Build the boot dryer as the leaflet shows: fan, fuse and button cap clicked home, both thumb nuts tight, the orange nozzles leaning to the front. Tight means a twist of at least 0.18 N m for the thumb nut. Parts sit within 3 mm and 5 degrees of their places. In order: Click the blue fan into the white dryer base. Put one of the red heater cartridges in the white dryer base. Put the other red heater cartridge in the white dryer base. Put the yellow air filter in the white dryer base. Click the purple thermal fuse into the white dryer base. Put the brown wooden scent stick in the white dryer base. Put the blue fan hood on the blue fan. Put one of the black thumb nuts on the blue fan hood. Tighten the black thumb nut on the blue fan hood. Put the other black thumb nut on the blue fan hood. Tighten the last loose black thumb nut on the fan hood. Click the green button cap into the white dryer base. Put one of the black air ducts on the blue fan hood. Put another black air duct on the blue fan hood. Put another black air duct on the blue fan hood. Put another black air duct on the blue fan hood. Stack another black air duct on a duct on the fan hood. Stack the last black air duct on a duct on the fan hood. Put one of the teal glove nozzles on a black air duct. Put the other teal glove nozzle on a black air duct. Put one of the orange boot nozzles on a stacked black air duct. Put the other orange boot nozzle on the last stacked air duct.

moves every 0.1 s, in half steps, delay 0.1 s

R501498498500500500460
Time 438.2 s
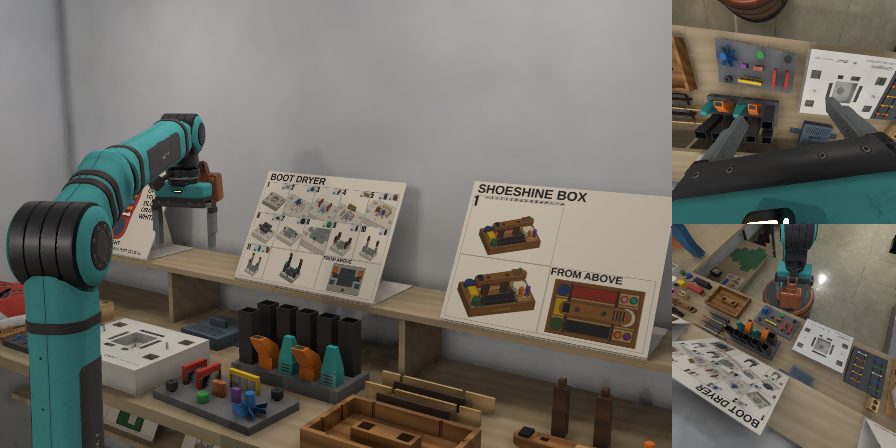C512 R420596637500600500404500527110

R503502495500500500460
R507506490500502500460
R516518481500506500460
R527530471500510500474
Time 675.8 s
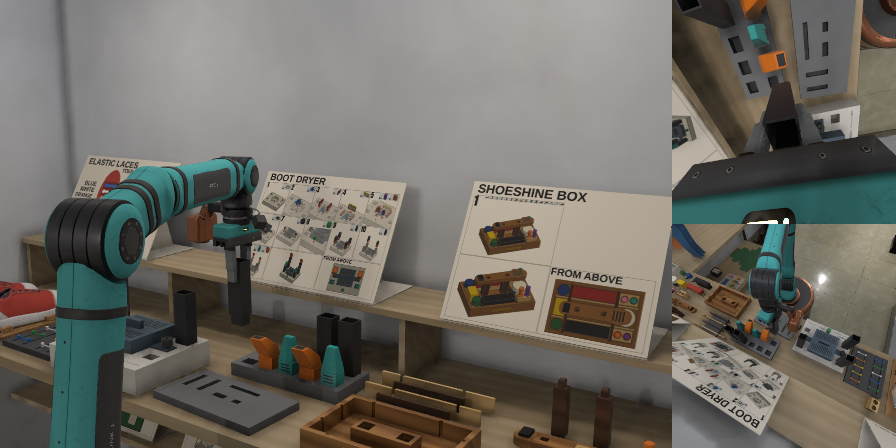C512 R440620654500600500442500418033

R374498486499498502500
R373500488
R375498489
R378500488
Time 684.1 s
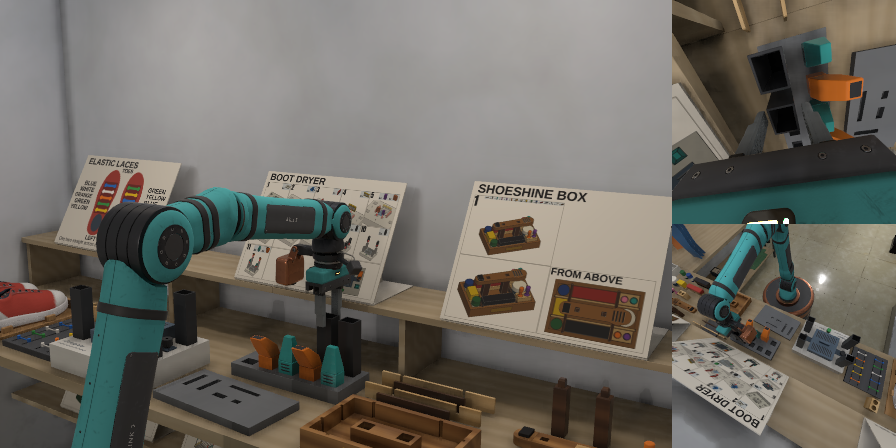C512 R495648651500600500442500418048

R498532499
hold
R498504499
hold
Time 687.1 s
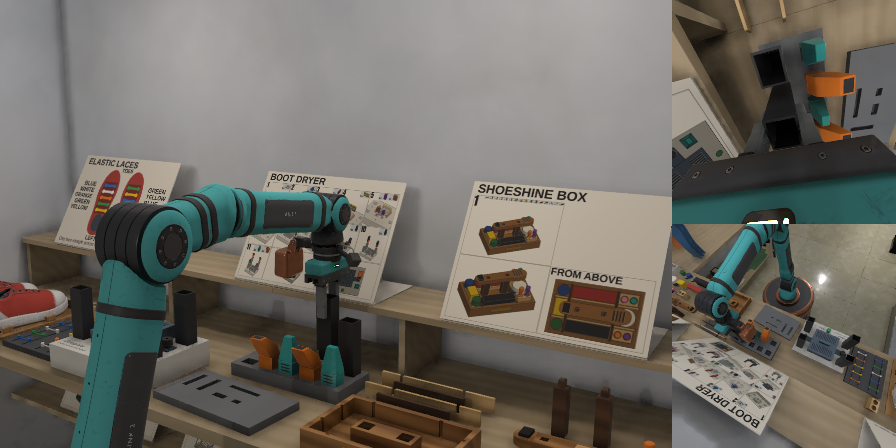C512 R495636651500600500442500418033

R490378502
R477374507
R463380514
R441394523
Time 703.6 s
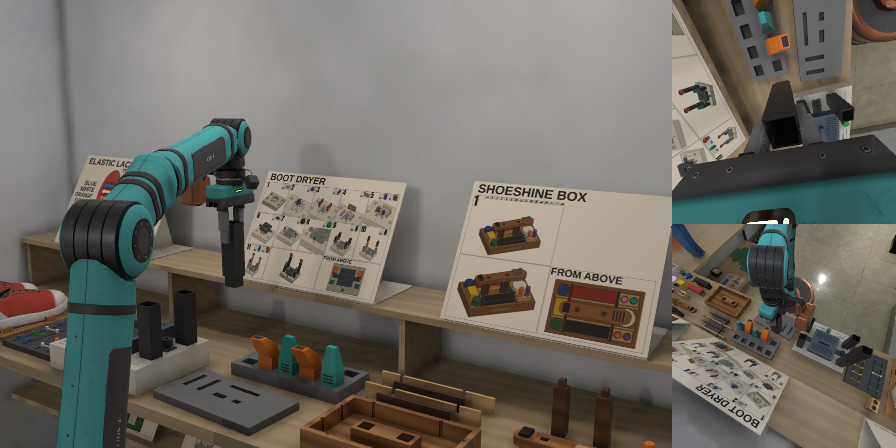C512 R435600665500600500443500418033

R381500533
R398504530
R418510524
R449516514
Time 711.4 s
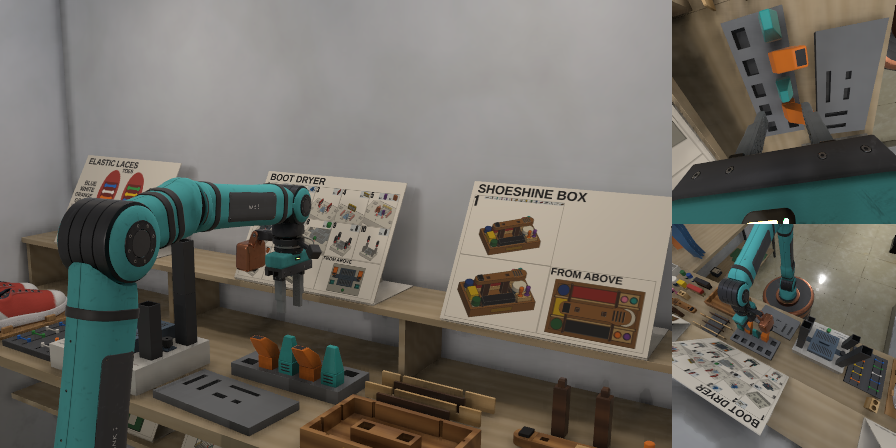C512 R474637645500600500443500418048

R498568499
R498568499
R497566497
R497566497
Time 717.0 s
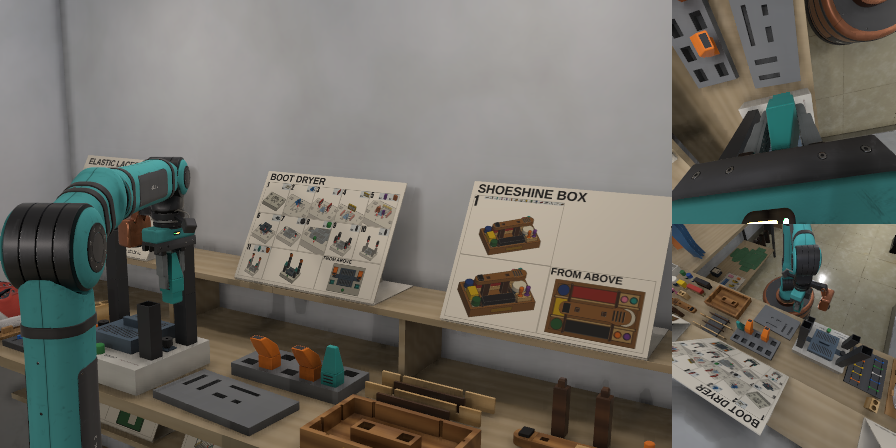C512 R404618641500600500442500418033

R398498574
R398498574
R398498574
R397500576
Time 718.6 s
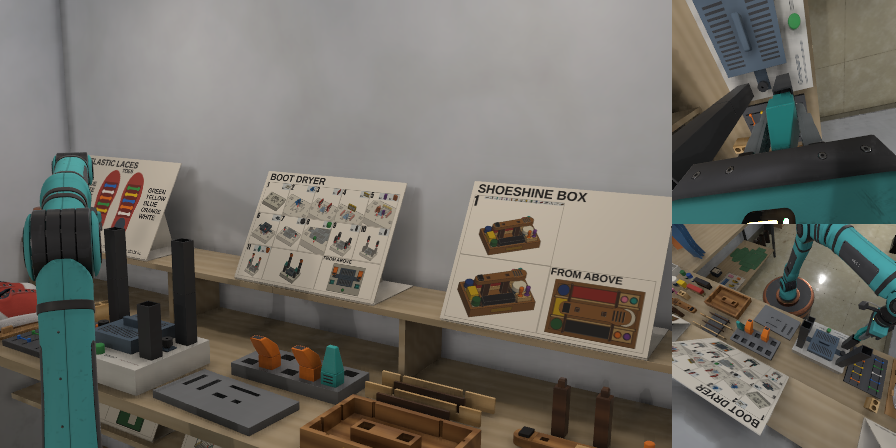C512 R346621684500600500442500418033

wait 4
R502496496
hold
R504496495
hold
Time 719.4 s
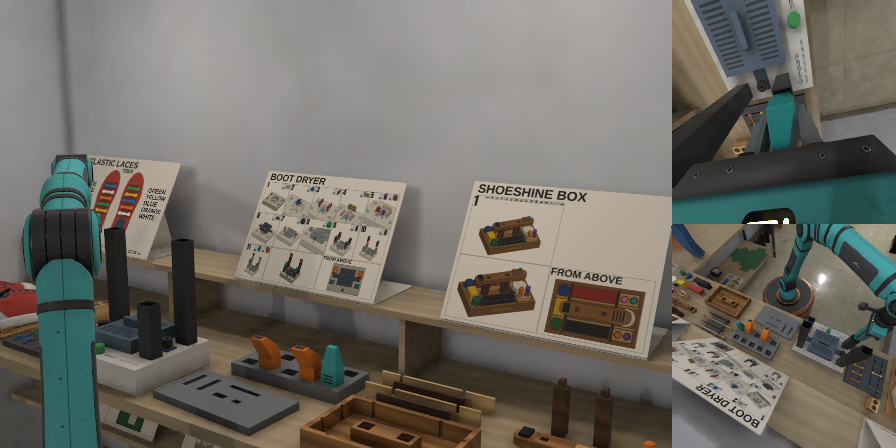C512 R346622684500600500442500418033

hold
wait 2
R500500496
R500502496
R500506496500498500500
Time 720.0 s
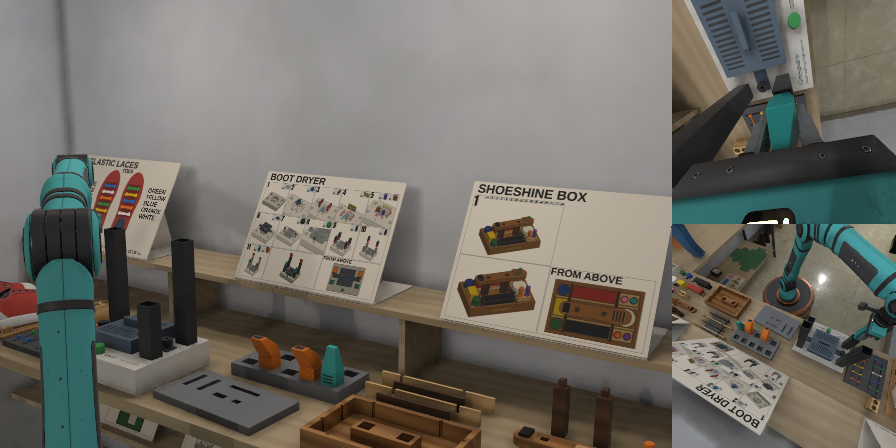C512 R346622683500600500442500418033

R500508496
R502510496
R502510496
R501508498
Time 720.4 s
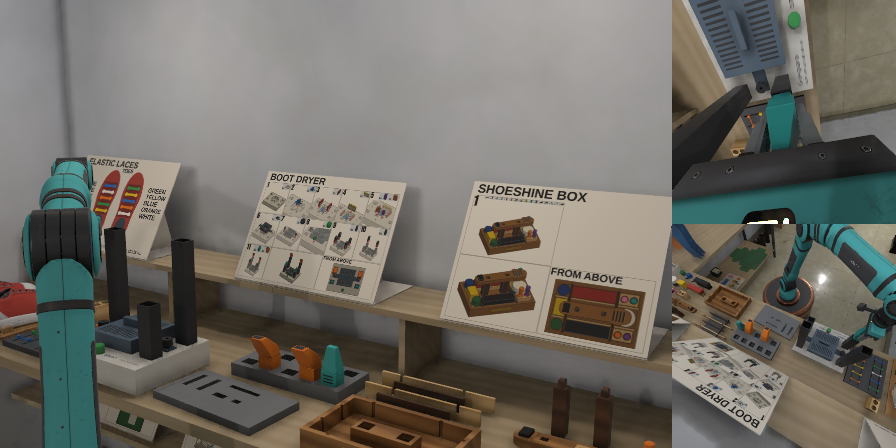C512 R346624683500600500443500418033

R501508498
hold
hold
hold
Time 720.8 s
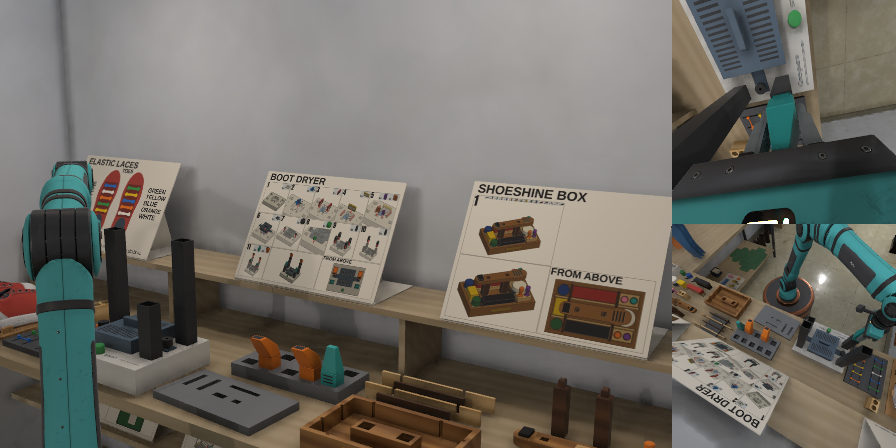C512 R346626683500600500443500418033

R502500496
R502504496
R501508498
R501510498
R501510498
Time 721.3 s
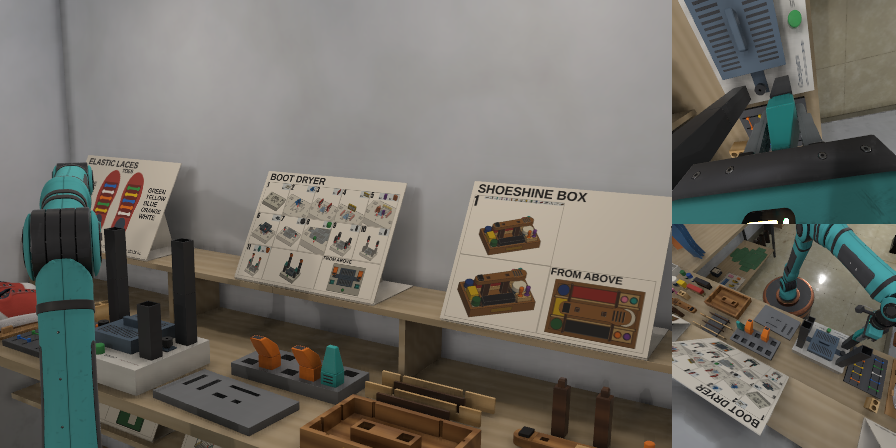C512 R346627683500600500443500418033

R502510496
R502510496
R502508496
R502504496
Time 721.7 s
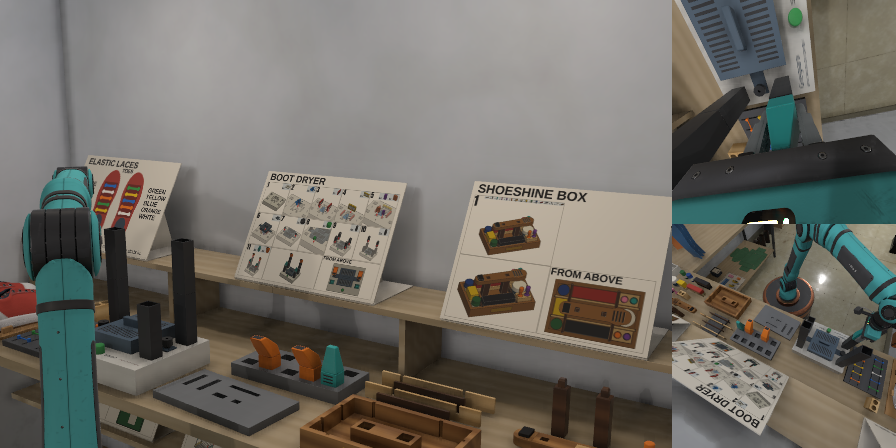C512 R346630683500600500443500418033

R501502498
hold
hold
R501502498500500500515
hold
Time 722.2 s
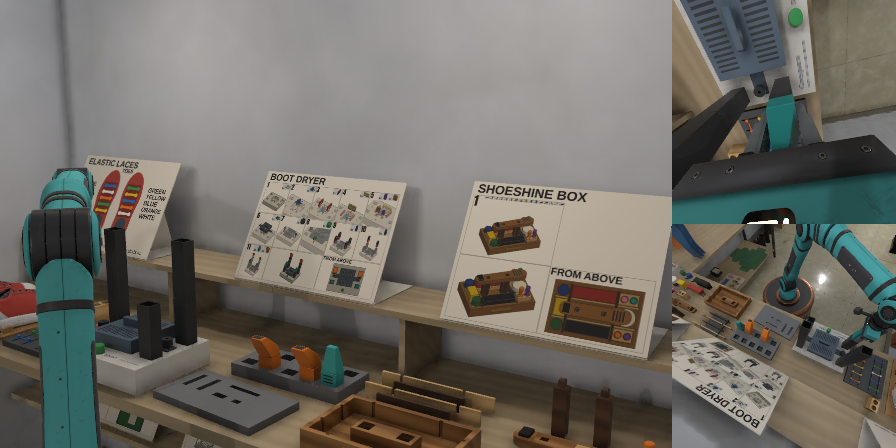C512 R346630683500600500443500418035

hold
hold
hold
hold
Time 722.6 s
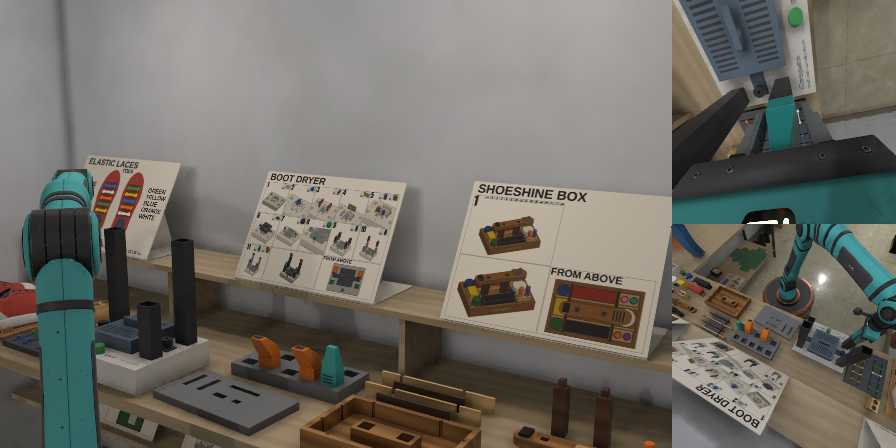C512 R346630683500600500443500418048

R501488498
R502478496
R502458496
R507442494
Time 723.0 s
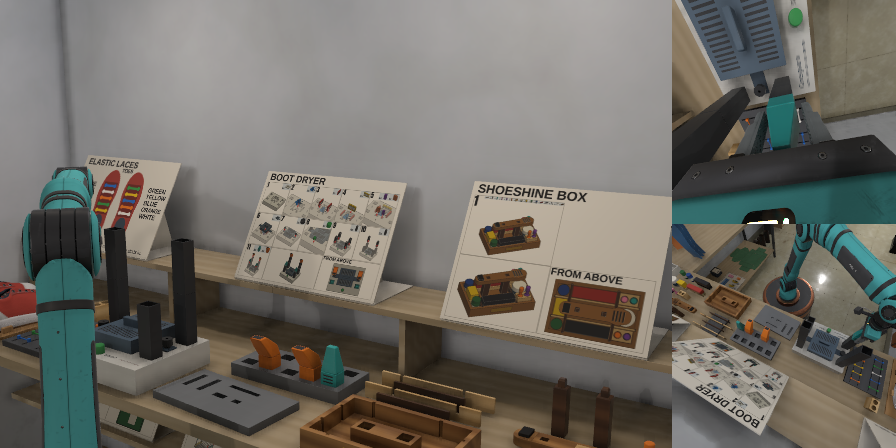C512 R346627683500600500443500418048

R524432480
R547434465
R574452444
R591472432
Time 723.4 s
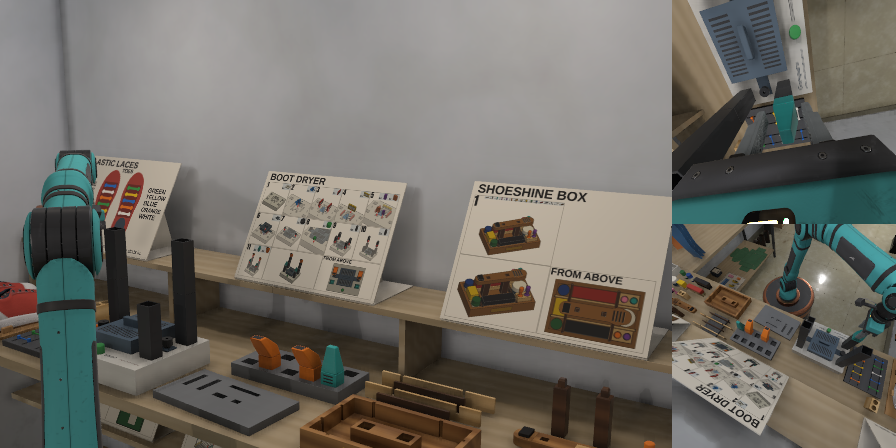C512 R353617678500600500443500418048

R602490426
R603494424
R603496424
R603496424
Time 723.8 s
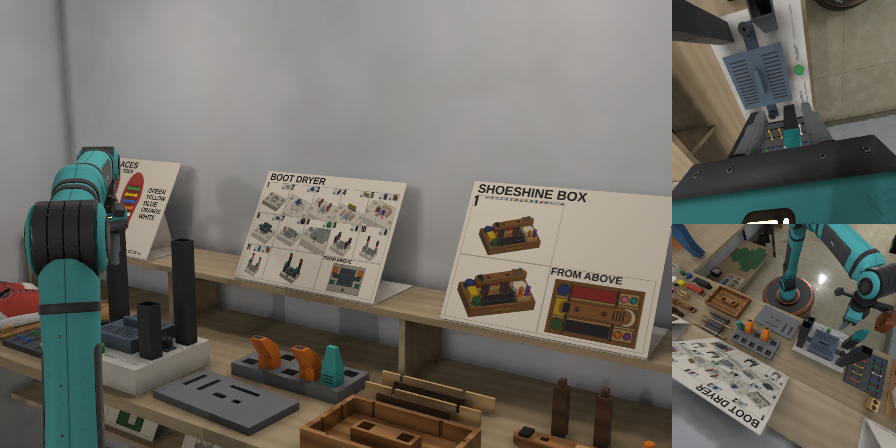C512 R373616664500600500443500418048

R602496426
R602498426
R602498426
R601496424
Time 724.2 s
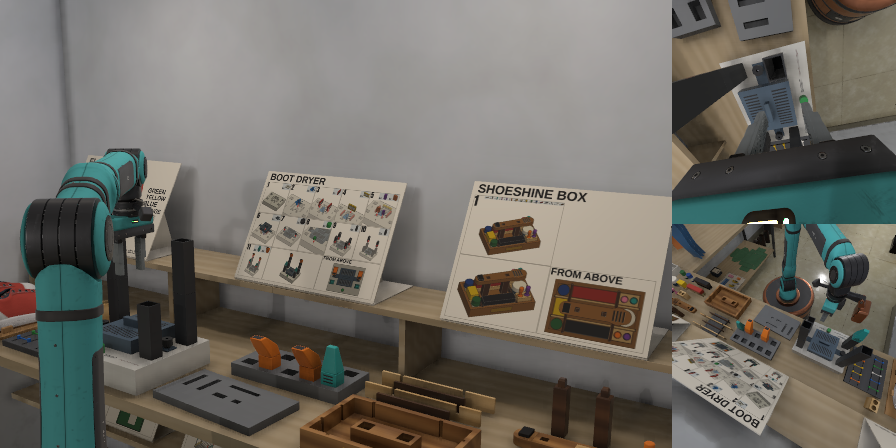C512 R389616653500600500443500418048

R602496426
R602496426
R603498429
R604498432
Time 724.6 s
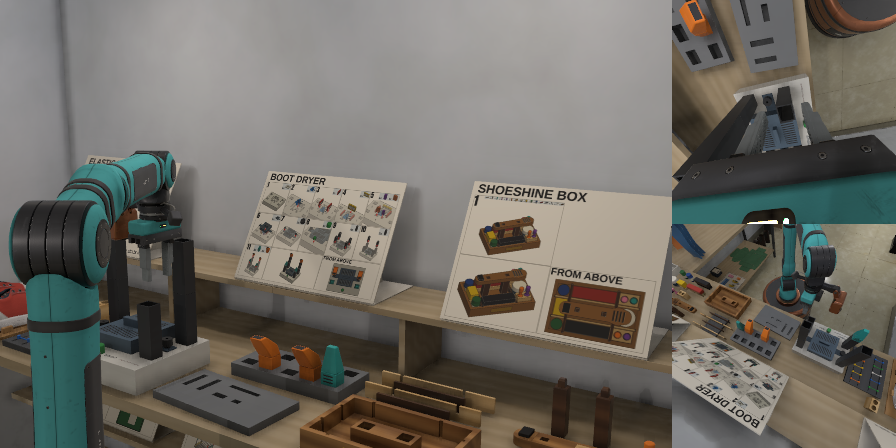C512 R407616640499600500443500418048

R607498435
R610498443
R614498454
R620496465
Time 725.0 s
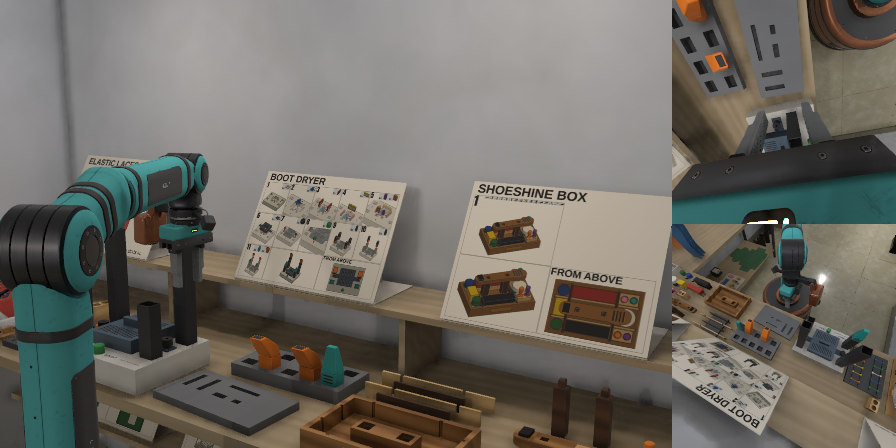C512 R429616629499600500443500418048

R624496480
R626498490
R626498499
R627498502
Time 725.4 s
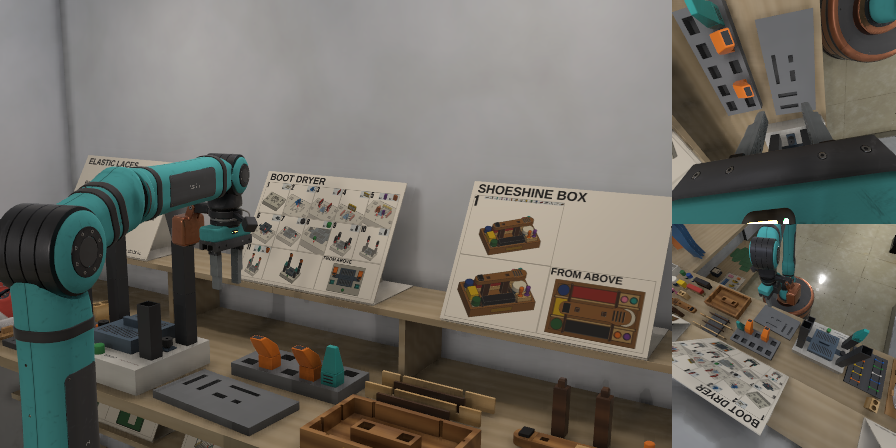C512 R448616627499600500443500418048

R626498503
R626498503
R624500502
R624506502
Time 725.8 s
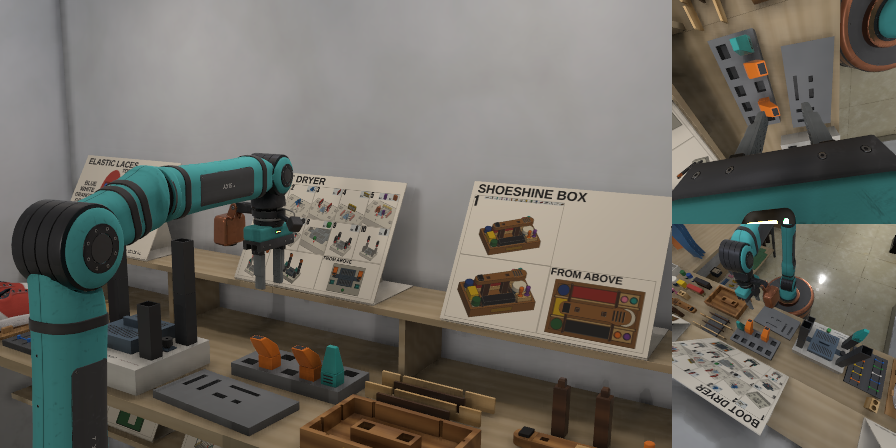C512 R473616628499600500443500418048

R616520503
R605532502
R581542502
R561548502
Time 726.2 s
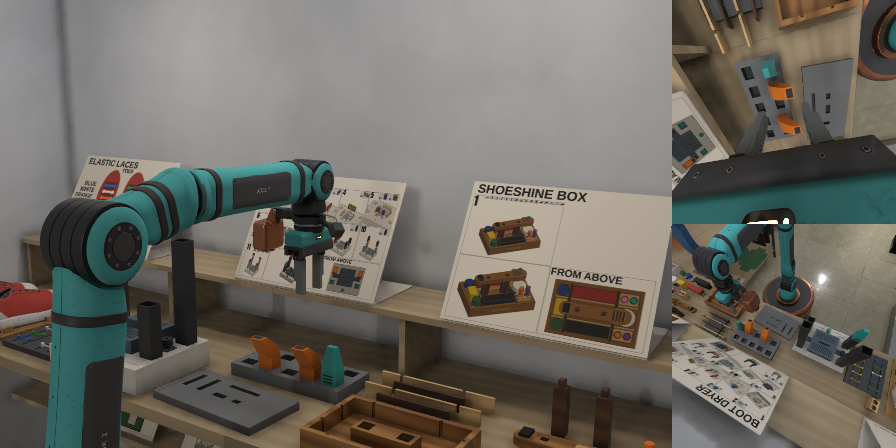C512 R489621628499600500443500418048

R544552500
R533556500
R522560499
R515562500
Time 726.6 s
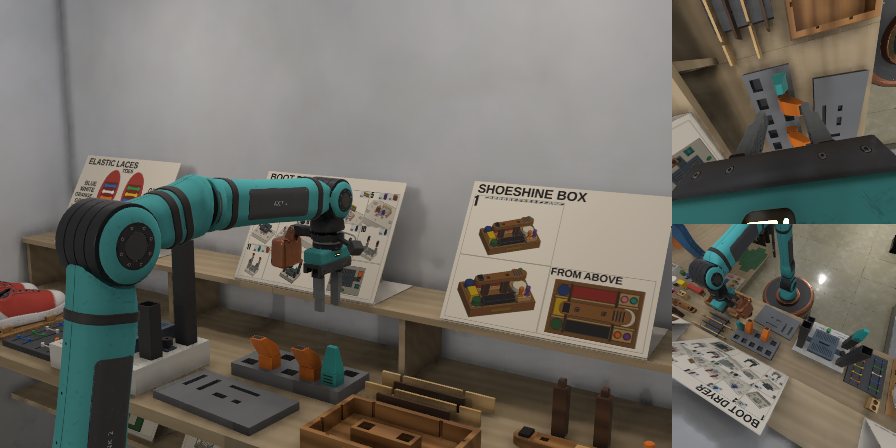C512 R496631628500600500443500418048

R507566499
R503564497
R499564497
R498564499
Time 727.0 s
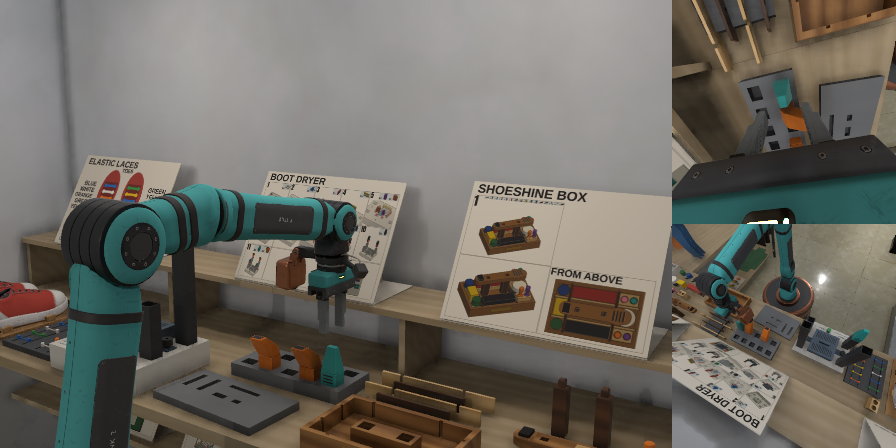C512 R497643628500600500443500418048

R498566499
R496564498
R498564499
R498564499
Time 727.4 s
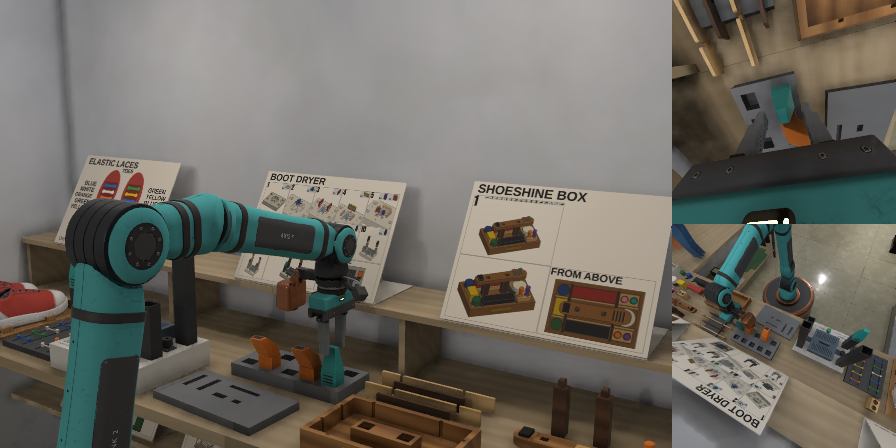C512 R497655628500600500443500418048

R498564499
R498560499
R498548499
R498532499
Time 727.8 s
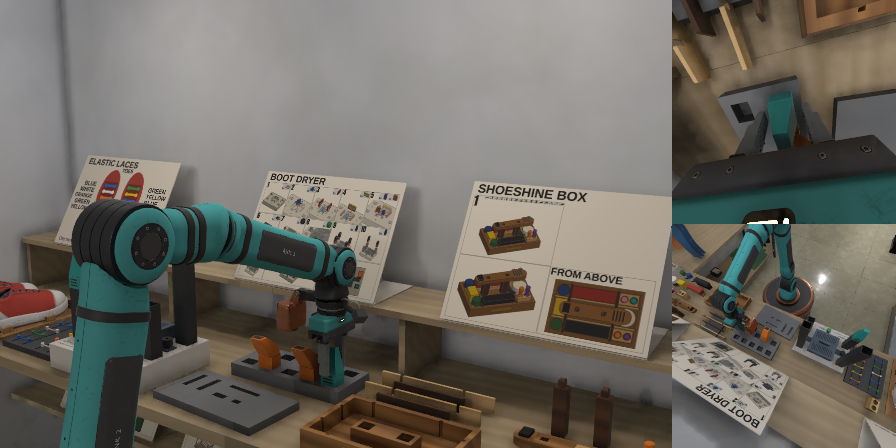C512 R497667628500600500443500418048

R498514499
hold
hold
hold
hold
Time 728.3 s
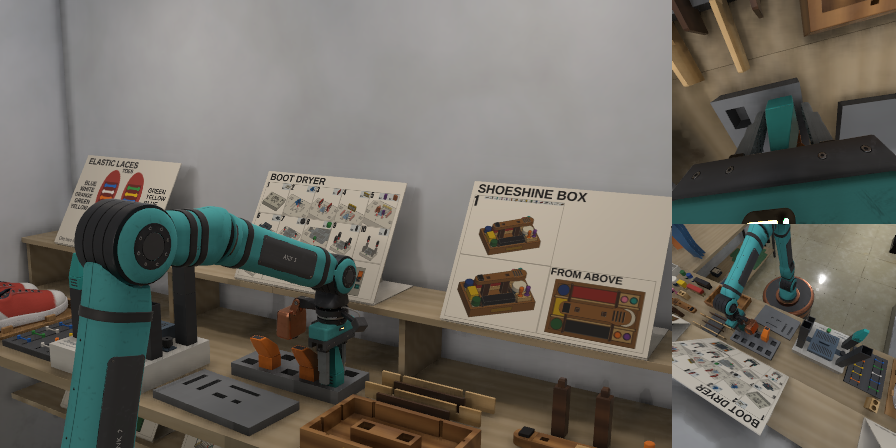C512 R497668628500600500443500418048

hold
R496498500
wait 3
R498498499500500500460
R497498501500500500460
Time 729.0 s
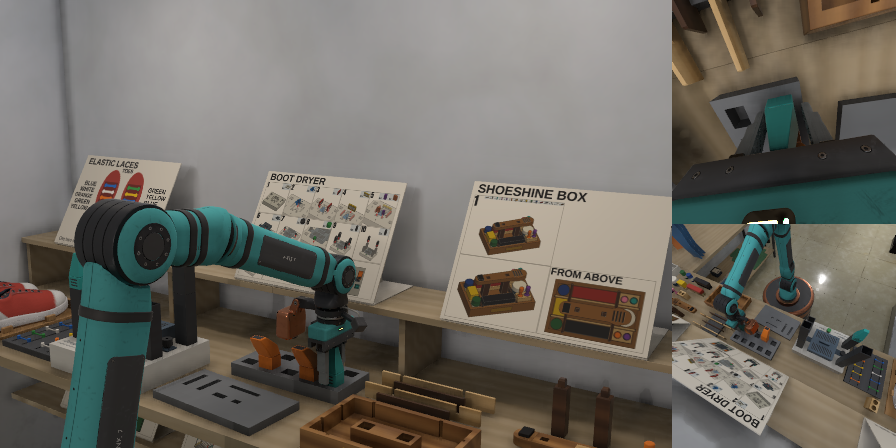C512 R497669629500600500443500418048

R499496502500500500460
R500496500500500500490
R498496499500500500490
R499498497500500500490
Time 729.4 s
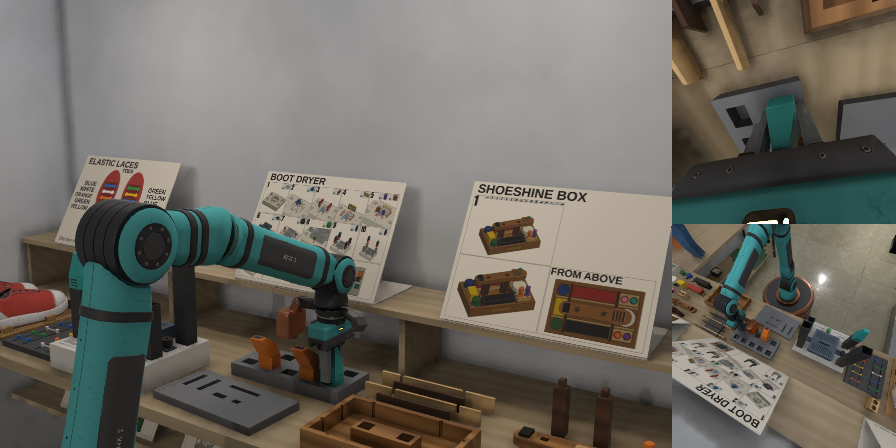C512 R497668629500600500443500418033

R496498498
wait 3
R498488499
R498480499
R498470499
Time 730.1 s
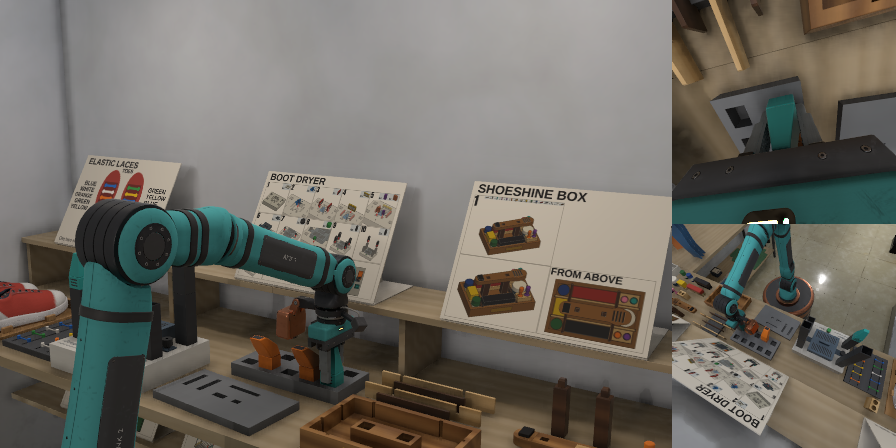C512 R497668629500600500443500418033

R498464499
R500458500
R498452499
R499442497
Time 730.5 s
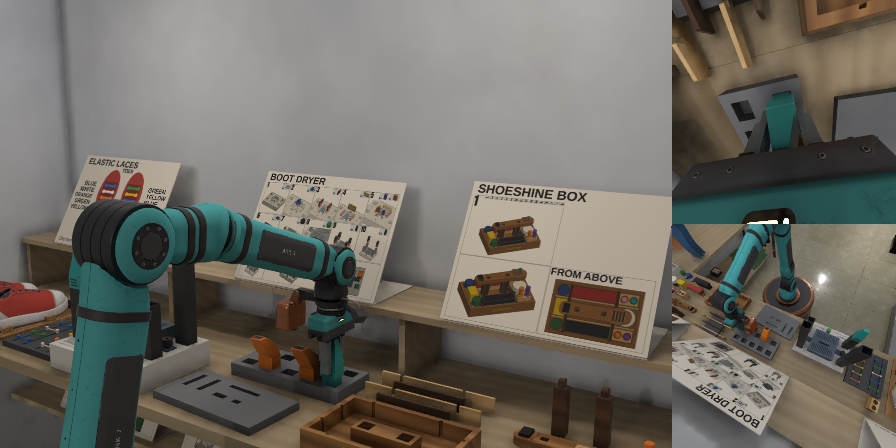C512 R497661629500600500443500418033

R498428499
R498406499
R496390498
R495380497
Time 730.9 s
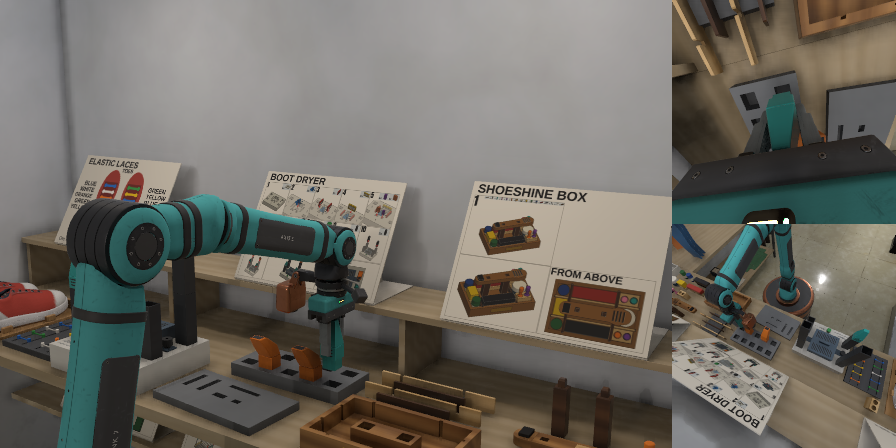C512 R497646629500600500443500418033

R490378498
R472384498
R449394496
R419416493
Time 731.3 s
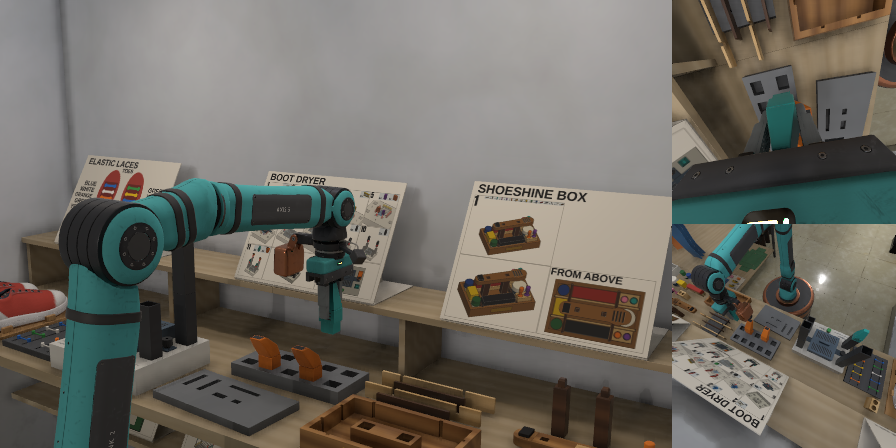C512 R494628629500600500443500418033

R399442491
R383468490
R380486493
R378494492
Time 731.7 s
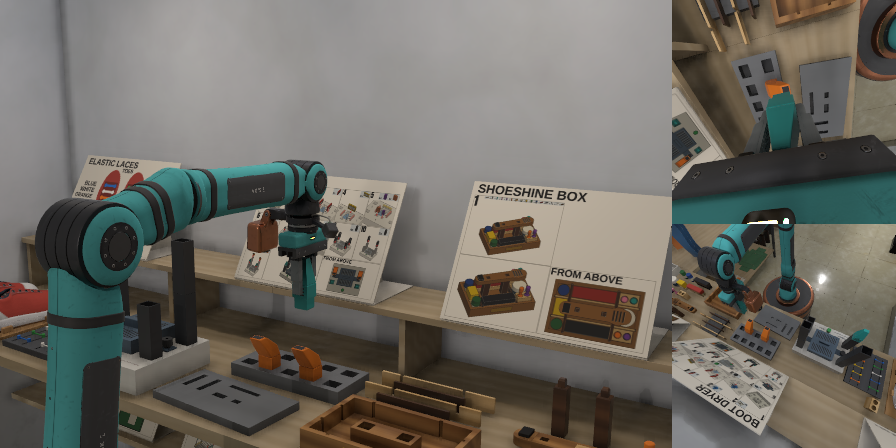C512 R477619627500600500443500418033

R376498491
R374498490
R374496492
R376498498
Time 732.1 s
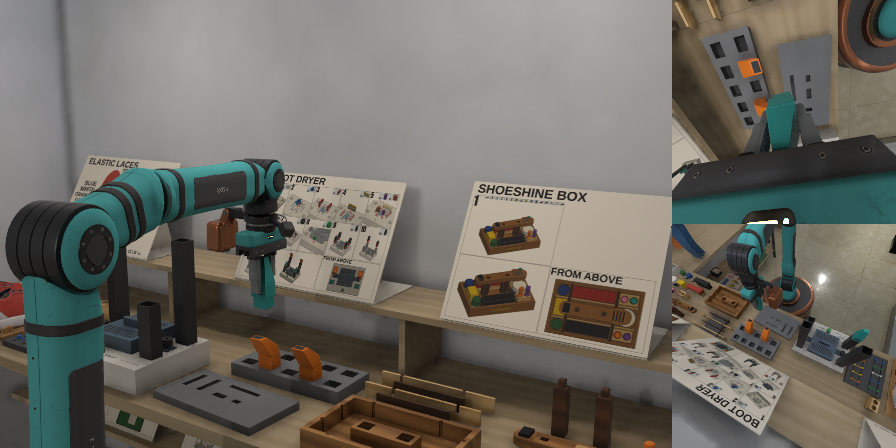C512 R455618626501600500443500418033

R377498505
R379500514
R379498523502502501500
R382496536
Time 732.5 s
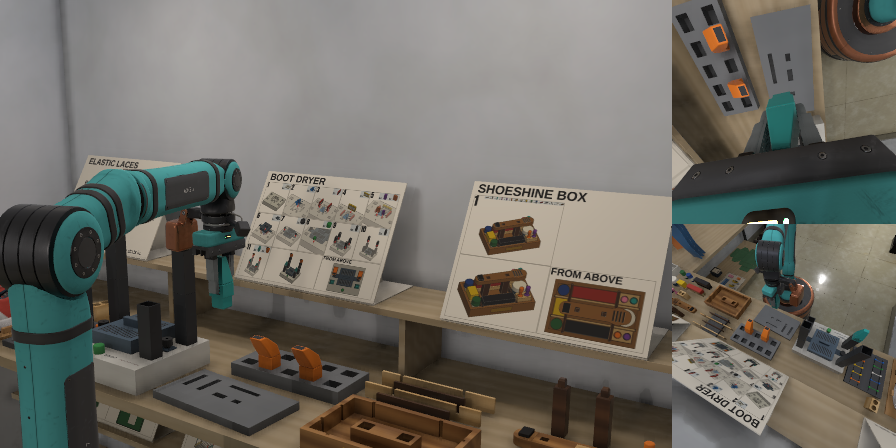C512 R434618628501600500443500418033

R386496546
R390498557501500503500
R396500562
R402500565
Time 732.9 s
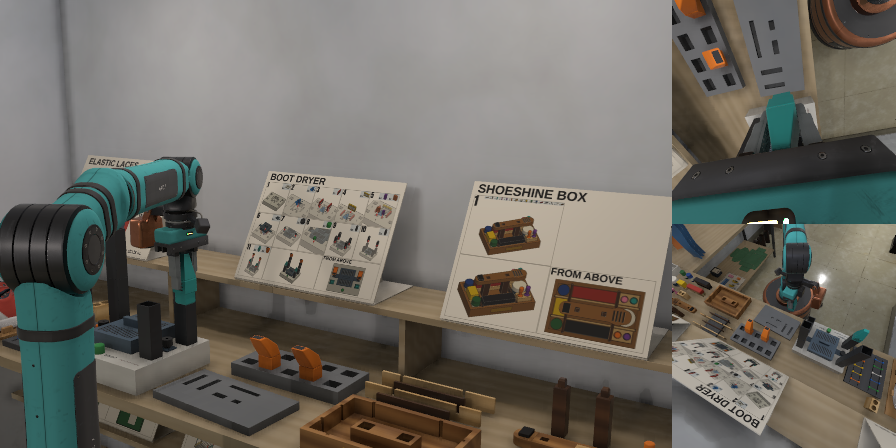C512 R414618636501600500442500418033

R407502563
R419504555
R438508544
R461512528
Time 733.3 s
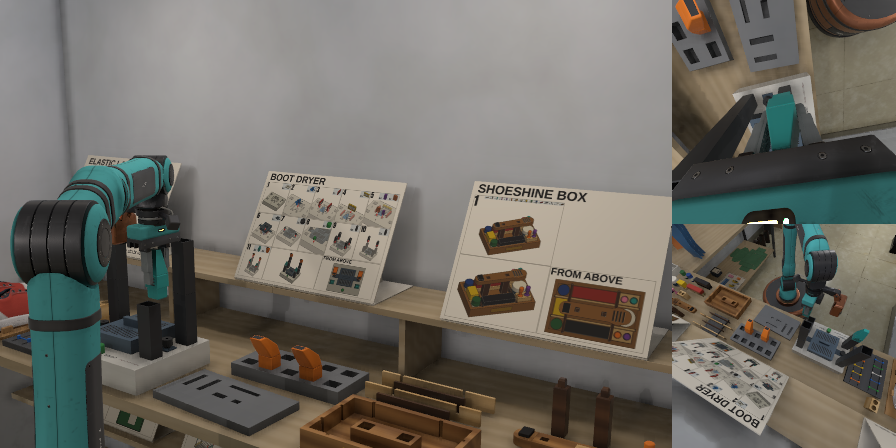C512 R397619648500600500443500418033

R481516513
hold
hold
hold
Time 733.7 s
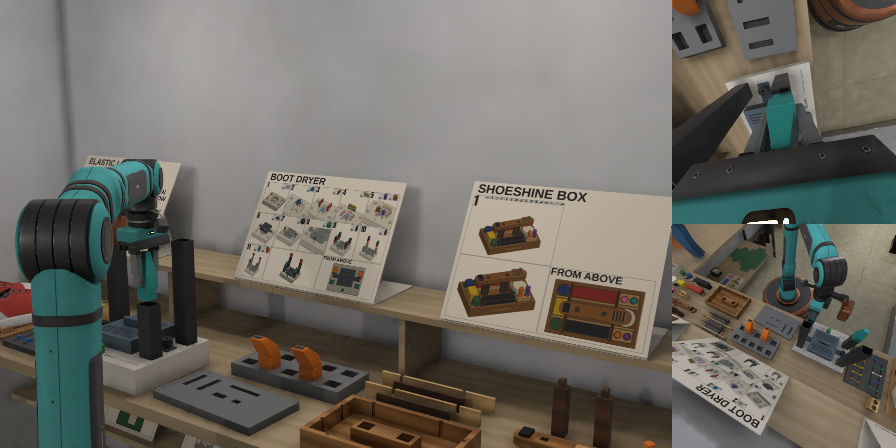C512 R394621650500600500443500418033

R501498498
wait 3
R503498497
hold
R503498497
hold
